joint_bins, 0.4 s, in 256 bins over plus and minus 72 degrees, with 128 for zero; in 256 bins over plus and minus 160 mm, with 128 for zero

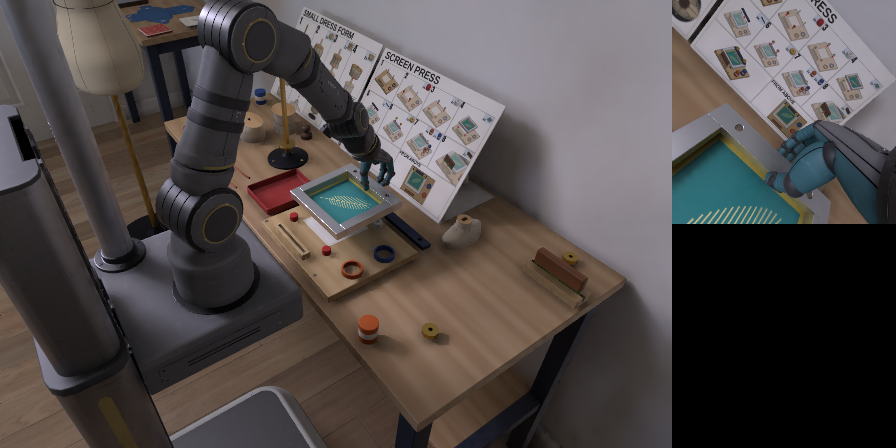R joints -13 18 0 122 -26 9 38, 475 101 114, -10 5 -99, 99 1 -10, 21, tips 14 23 104, 17 57 105, 3 58 104. Torso joints 530. Base. Camera -99 -613 762, 42 64 -64, 83 -56 0

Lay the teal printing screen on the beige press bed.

126 129 126 128 126 127 131 19 128 128 128 128 128 128 128 128 128 128 128 128 128
